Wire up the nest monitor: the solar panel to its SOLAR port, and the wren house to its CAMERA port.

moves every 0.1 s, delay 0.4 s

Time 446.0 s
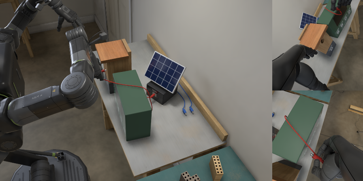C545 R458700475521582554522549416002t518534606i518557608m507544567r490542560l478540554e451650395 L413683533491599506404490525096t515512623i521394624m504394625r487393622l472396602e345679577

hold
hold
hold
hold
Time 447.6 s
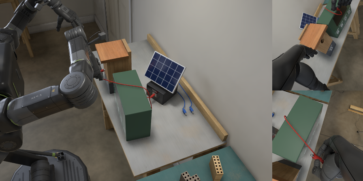C545 R455700475521582554523549416001t517534606i518557608m507544567r490542560l478540554e451650396 L412683533492599506404490525096t515512623i521394624m504394625r487393622l472396602e345679577

R468506501
R469507500
R473507499500502500500t501502500i501497499
R480507497500503499500t501502500
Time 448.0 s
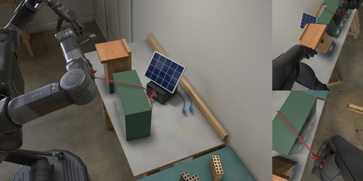C545 R444703476523581554522549416001t517534606i518557608m507544567r490542560l478540554e450650401 L412683533492599506404490525096t515512623i521394624m504394625r487393622l472396602e345679577

R489507494500504499500t500503501i500497501m500499507r500498506l501499505
R497507490500505500500t500503501
R507506486500507500500t500503501i500498501
R515506483500509500500t500504500
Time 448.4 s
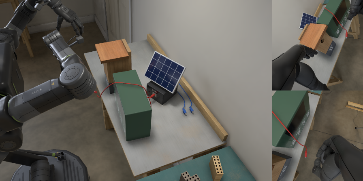C545 R432706476525581554521550416000t517536605i519554607m507544567r490542560l478540554e449649407 L412683533492599506404490525096t515512623i521394624m504394625r487393622l472396602e345679577

R521506481501510500500t500500499
R523506481500510500500t500502498i500496498m500501500
R523507482500510500500t501505497i501494496m500500497r500500497l500500498
R523508482500510500500t501506497i501494496
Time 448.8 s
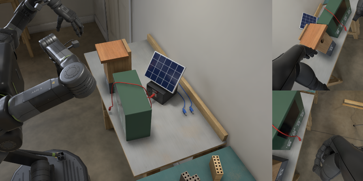C545 R432709472530580551514549414000t517539607i519552608m507543574r490540566l479539559e450650404 L412683533492599506404491525096t515512623i521394624m504394625r487393622l472396602e345679577

R522510482500509500500m500500497l501500497
R521513483500507500500m500500497r500500497l501501497
R519516486500505500500m500500497
R518519488500504500500m500500497r500500497l500500498
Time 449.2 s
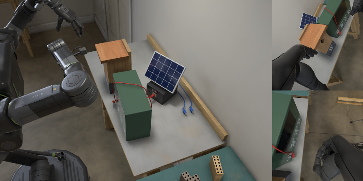C545 R442712464537580547501550413000t517540606i519551608m507543572r490540564l479539558e452653396 L412683533492599506404491525096t515512623i521394624m504394625r487393622l472396602e345679577

R517523490m500500497r500501497l500500498
R516526491m500500497l500500498
R515527493m500500497r500501497l500501498e503513493
R513527494500499500500m500500497r500501498l500501498
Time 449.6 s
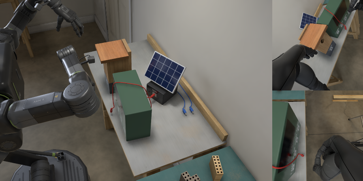C545 R450718458541580543493550414000t517540606i519550607m507543569r490540561l479540555e454658389 L412683533492599506404491525096t515512623i521394624m504394625r487393622l472396602e345679577

R512527496500498500500m500501498r500501498
R511527498500496500500r500501499l500501499
R509527501500493500500m500501499r500501499
R508528504500491500500r500501499l500501499
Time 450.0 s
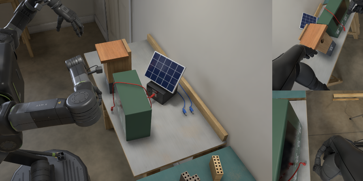C545 R457730455542580542492550414000t517540606i519550607m507543565r490541558l479540553e455664386 L412683533492599506404490525096t515512623i521394624m504394625r487393622l472396602e345679577

R507527508501490500500r500501499
R506526511501488500500
R505524512500487500500
R505521511500487499500
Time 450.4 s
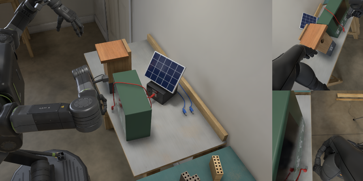C545 R462741455538581545498549413000t517540606i519550607m507545563r490542556l478541551e456671386 L412683533492599506404491525096t515512623i521394624m504394625r487393622l472396602e345679577

R504514509500489499500
R502507506500492500500
R502502503
hold
